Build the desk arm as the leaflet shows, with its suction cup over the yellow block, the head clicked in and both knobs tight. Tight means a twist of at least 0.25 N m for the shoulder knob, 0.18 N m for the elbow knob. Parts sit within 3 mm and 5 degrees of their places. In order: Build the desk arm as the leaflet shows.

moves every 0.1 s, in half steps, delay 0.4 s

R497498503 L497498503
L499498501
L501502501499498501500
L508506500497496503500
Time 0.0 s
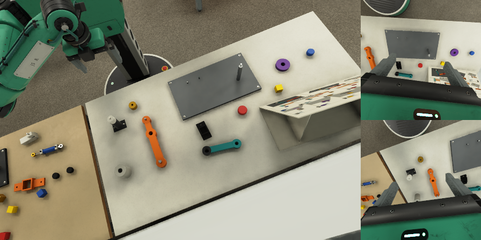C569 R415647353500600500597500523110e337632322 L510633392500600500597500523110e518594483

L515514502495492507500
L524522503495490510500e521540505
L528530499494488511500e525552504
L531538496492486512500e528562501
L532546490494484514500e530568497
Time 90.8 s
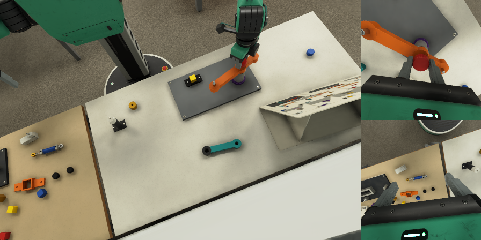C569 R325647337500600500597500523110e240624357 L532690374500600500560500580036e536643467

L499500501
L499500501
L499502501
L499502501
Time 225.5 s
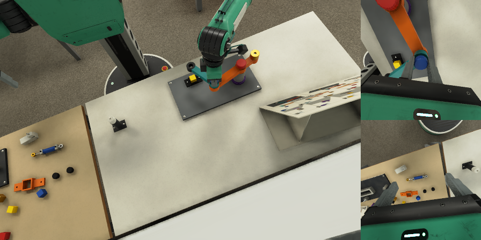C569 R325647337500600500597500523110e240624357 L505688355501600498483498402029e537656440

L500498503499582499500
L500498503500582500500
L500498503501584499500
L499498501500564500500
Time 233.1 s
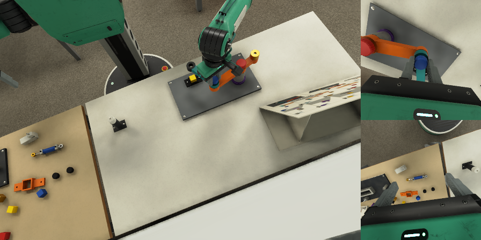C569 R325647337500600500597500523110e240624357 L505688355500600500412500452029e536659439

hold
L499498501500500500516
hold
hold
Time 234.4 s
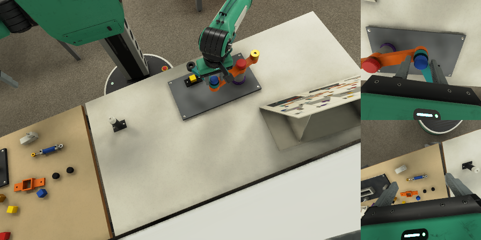C569 R325647337500600500597500523110e240624357 L505688355500600500410499456045e536660439

hold
hold
hold
hold
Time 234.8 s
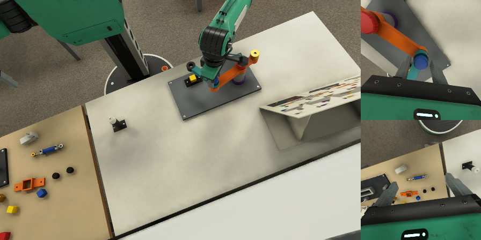C569 R325647337500600500597500523110e240624357 L505688355499600499460499408045e536660439

L499500501499500499497
hold
hold
L501498501500500500497
hold
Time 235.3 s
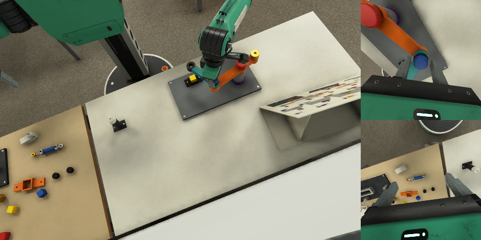C569 R325647337500600500597500523110e240624357 L505688355500600498461498408044e536660440

L499496501500500500497
hold
L499498501500500500497
hold
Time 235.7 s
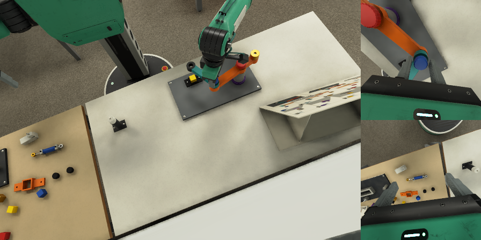C569 R325647337500600500597500523110e240624357 L505688355500600498462498408039e536660440

L500498503500500500497
hold
L499498501500500500497
hold
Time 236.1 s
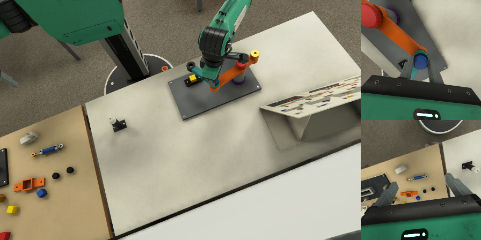C569 R325647337500600500597500523110e240624357 L505688355500600498462498408033e536660439

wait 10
L499498501500504500500
L499498501500514500500
L499498501500520500500
L499498501500522500500
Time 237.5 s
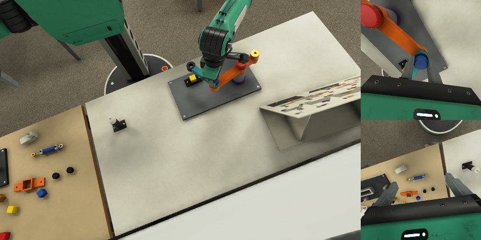C569 R325647337500600500597500523110e240624357 L505688355500600499462499408029e536660439

L499498501500524500500
L499498501499524499500
L499498501500492500500
hold
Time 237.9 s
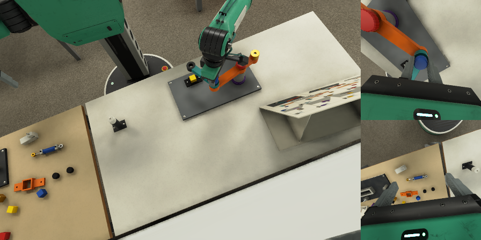C569 R325647337500600500597500523110e240624357 L505688355500600499451499413029e536660439

hold
hold
hold
L499498501500500500516
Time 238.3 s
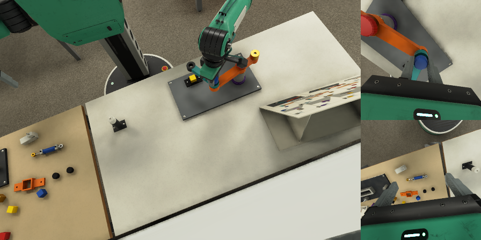C569 R325647337500600500597500523110e240624357 L505688355500600500450499413030e536660439

hold
hold
hold
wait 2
L500498503500476500500
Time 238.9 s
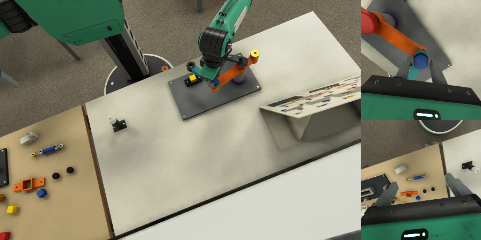C569 R325647337500600500597500523110e240624357 L505688355500600500451500413045e536661439

L500498503500430500500
L499498501499398501500
L499498501499386501500
L499498501499384501500
L500498503500410500500
L500498503500454500500
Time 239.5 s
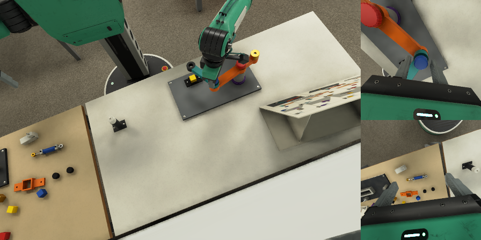C569 R325647337500600500597500523110e240624357 L505688355500600500480500402045e536661439

L499498501
hold
hold
hold
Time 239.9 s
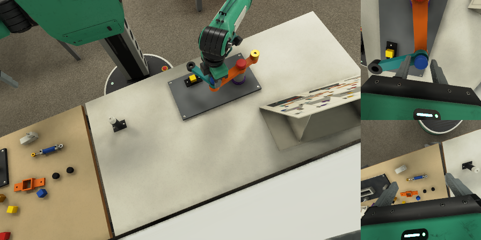C569 R325647337500600500597500523110e240624357 L505688355500600499549499413045e536661439

L500498500500500500494
hold
L499498501500500500494
hold
L500498503499500499494
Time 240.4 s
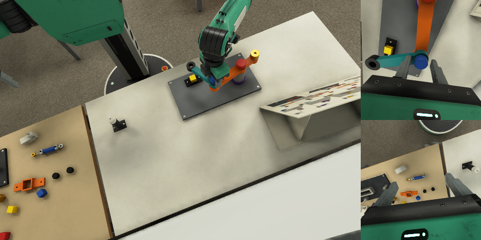C569 R325647337500600500597500523110e240624357 L505688355500600498550499414045e536661439

hold
L500500503500500500494
hold
hold
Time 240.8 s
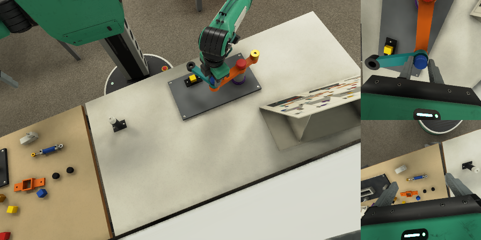C569 R325647337500600500597500523110e240624357 L505688355500600499550499414029e536661439

hold
L499498501
hold
hold
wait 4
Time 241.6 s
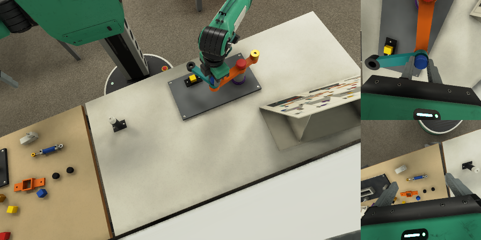C569 R325647337500600500597500523110e240624357 L505688355500600498551499414029e536661439

hold
L500498503500504500500
L500498503500514500500
L500498503500522500500
L499498501500524500500
L499498501500524500500
L499498501500524500500
L499498501501524499500
L499498501500496500500
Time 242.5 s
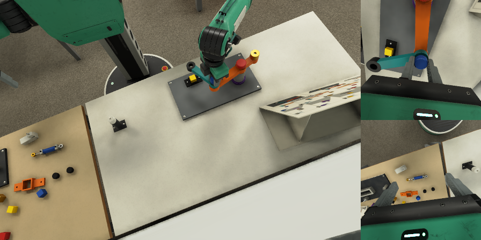C569 R325647337500600500597500523110e240624357 L505688355500600498542499409029e536661439

hold
hold
hold
hold
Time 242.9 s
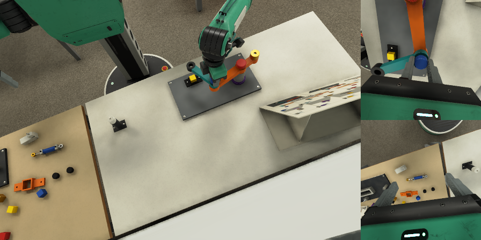C569 R325647337500600500597500523110e240624357 L505688355500600499529499404029e536661439

L499498501500500500516
hold
hold
hold
hold
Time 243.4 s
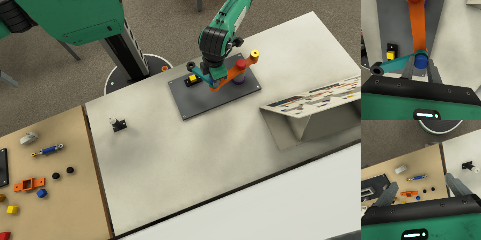C569 R325647337500600500597500523110e240624357 L505688355499600499534499406029e536661439

L500498503500476500500
L500498503500430500500
L500498503499398501500
L499498501499388501500
L499498501499386501500
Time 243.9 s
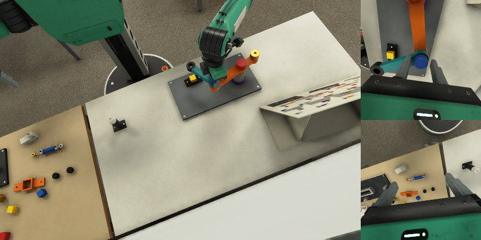C569 R325647337500600500597500523110e240624357 L505688355499600499535499406045e536662439

L499498501500410500500
L500498503500454500500
hold
hold
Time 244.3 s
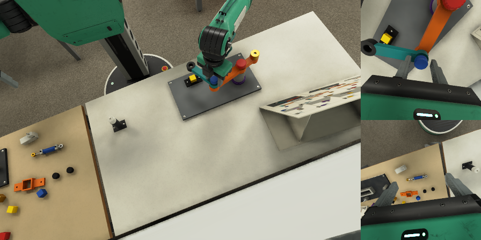C569 R325647337500600500597500523110e240624357 L505688355500600498588499453045e536662439

L499498501
hold
hold
L499500501500500500460
